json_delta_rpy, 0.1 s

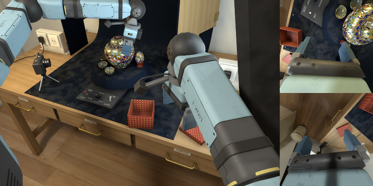R 546 106 306, 0 0 -100, 0 100 0, 94. L 561 606 259, -24 15 -96, 41 91 4, 83. Camera 323 -236 691, 25 74 -63, 93 -35 -4

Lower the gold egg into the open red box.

{"left": {"position": {"x": 15.4, "y": 12.0, "z": -6.8}, "rotation": {"roll": 0.7, "pitch": 1.8, "yaw": -3.3}}}
